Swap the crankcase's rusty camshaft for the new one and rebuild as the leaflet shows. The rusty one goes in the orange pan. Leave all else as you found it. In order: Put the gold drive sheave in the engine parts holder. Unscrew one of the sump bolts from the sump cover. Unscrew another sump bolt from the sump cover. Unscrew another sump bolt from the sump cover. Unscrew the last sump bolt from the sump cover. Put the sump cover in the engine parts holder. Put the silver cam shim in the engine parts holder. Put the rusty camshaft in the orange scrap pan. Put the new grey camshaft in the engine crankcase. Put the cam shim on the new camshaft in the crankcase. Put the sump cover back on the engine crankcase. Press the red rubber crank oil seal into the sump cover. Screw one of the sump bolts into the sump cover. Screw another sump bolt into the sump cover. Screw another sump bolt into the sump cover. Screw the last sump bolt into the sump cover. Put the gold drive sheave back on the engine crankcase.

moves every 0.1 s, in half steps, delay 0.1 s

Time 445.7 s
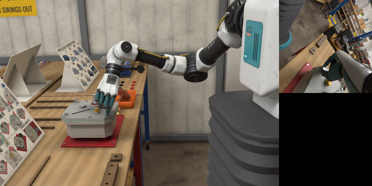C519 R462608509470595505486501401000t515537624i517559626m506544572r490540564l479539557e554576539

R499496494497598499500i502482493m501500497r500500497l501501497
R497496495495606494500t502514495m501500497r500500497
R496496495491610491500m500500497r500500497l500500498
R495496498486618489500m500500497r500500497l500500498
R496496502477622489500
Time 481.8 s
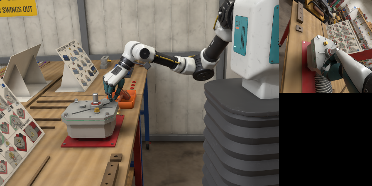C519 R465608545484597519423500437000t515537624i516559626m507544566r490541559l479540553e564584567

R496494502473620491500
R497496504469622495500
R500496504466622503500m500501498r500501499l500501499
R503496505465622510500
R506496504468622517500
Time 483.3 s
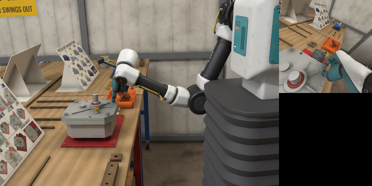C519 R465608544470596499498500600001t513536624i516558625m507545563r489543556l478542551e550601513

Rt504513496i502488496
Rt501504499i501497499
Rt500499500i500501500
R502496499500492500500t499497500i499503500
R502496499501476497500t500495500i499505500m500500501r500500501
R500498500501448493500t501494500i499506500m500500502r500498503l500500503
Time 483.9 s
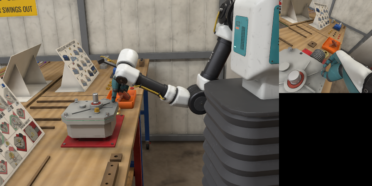C519 R465607545471596498494500600005t513533625i515561625m507545563r489543556l478542551e551601514

R498496501503424488500i500504500m500499507r500498506l501498505
R498496501507404483500t501498500m499499505r500499504l501497506
R497494499513392480500m499499507l500499503
R496496497521388479500m500500505r500500502l500500502
R496496495526386481500m500500505l501499502
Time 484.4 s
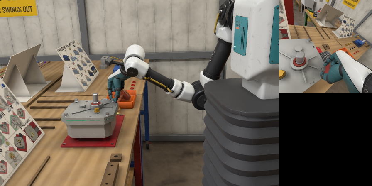C519 R465608545486598489437500578012t514528625i515566626m506543569r490541561l478540557e556602529

R497496493531386485500r500500502l501499503
R500496491531388491500r500500502l500500501
R502496490532388498500r500500502l500500501
R505498491531388505500r500500502
R505498493527386509500
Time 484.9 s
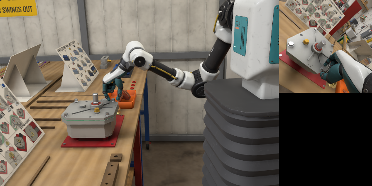C519 R465607545499599511400500493012t514528625i515566626m506543574r490541565l478539559e559596549

R507498497521388512500t501500500
R506498499512392512500
R504498500507396510500
R504498503503398505500
R501498502499398503500
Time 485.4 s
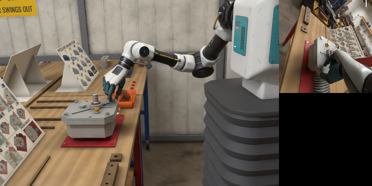C519 R465608545476596517446501416011t515528625i515565625m506543574r490541566l478539560e563580571

R498496501497406499500
R498496501497418495500
R497496499499446494500
R499496498498474496500
hold
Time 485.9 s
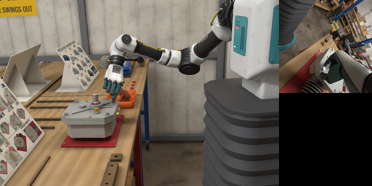C519 R465607545471596496514500401011t515528625i515565625m506543574r490541566l478539560e549577568

hold
R504496498
hold
Rt500503500i500498500
Rt500506500i500495500
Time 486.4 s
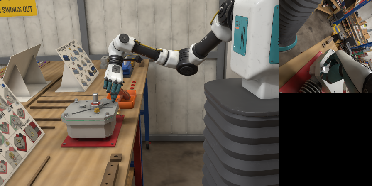C519 R465607545472596495517500401011t515528625i515565625m506543574r490541566l478539560e548577567

R502498499502502499500i500495500
R502498499503504501500t500505500i500495500
R502498499501504502500t500505500i501494500
R502496499500504500500t500505500i500499500
R502496499500504500500t500502499i501496499
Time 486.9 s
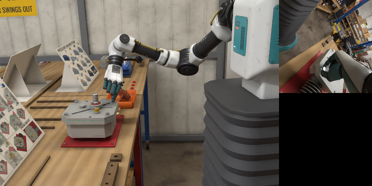C519 R465607545472596496515500401002t515535625i516560626m506543574r490541566l478539560e548577568

R501498497500506500500t501508497i502489496m500500499r500500499l500500499
R501498497501510502500t502514495i503483494m500500497r500500497l501500497
R503498496502530504500t502517494i503481493
R503498496502556504500m500500497r500500497l501501497
R503496496499580503500m500500497r500500497l501501497
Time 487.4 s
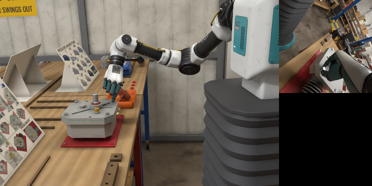C519 R465608545471596499505501400000t515536624i517559626m506544572r490541563l479539557e551577570

R502496495498594501500m500500497
R499496494496602497500m500500497r500500497l500500498
R497496493495610494500
R496496495489616490500m500500497r500501497l500500498
R495496498481620489500
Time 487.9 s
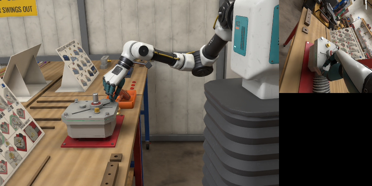C519 R465608545480596518434500425000t515537624i517559626m506544568r490540559l479540554e564582569

R496496500475620490500t503516494m500500497r500501498l500501498
R496496502468622493500
R500496504464622500500
R502496504464624509500m500501498r500501499l500501499
R504496503469620515500
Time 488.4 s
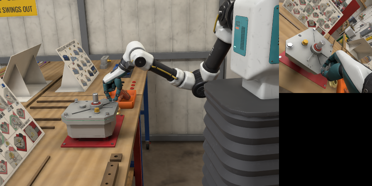C519 R465608545500600502401499516000t515536624i517559626m506544564r490542557l478541551e559597546

R506498499474620519500
R508498498479620521500
R506498495487612520500
R504498494493600517500
R502496495499574512500
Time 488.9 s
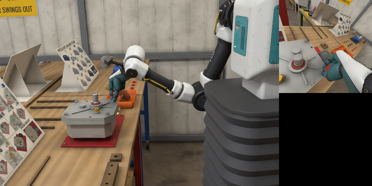C519 R465608545478597490460500592001t515536624i517558626m506545562r490542556l478542551e555602522

R502496495501548506500t505518493r500501500
R501496497501524502500
hold
hold
R501496497500500500500t504515495i501486495
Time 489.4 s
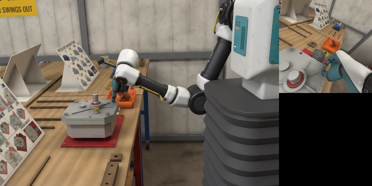C519 R465608544471596500497500600001t515536624i517558626m506545562r490543556l478542551e550601513

Rt501506498i500494498
R500496500500492500500t500499500i501501500
R500496500499478498500t500497500i501503500
R501496502502452495500t500496500i500504500
R501496502504426489500t501494500i499506500m500499504r500498503l500499503
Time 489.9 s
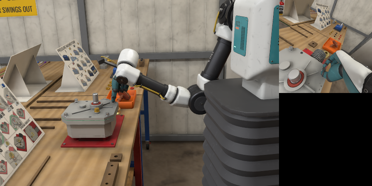C519 R465608545471596498492500600004t514533624i517560626m506545562r490543556l478542551e550601514

R498496501507406483500i499504500r500497504
R497496499512394479500t501498500i499502500m500499507r500498507l501498506
R496496497519388480500m500500505l500499504
R496496495524386482500m500500503r500500504l500500503
R497496493531386485500m500500502l500500502
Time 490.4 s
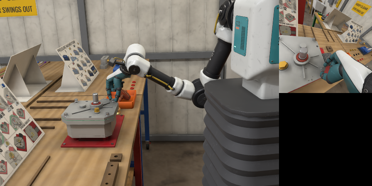C519 R465608545491599491425499566011t515528624i516565626m506543569r490540563l478540556e557601533

R499496489532386489500m500500502r500500502
R502496490534386497500m500500502
R503498492532388502500m500500502l501500501
R506498495529386508500m500500502
R507498497521388512500m500500502
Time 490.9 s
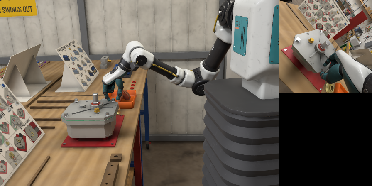C519 R465607545496599516403500476011t515528624i516565626m507543572r490540566l478540558e560594552

R506498499514388511500
R504498500507390510500
R503498501503394505500
R502498504499396503500
R499496503497406499500
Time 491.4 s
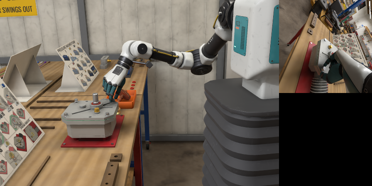C519 R465608545473595513460502408010t515529624i515565626m507543574r490540566l479540559e562578573

R498496501497420495500
R499496498497446495500
R501496497498474496500
hold
hold
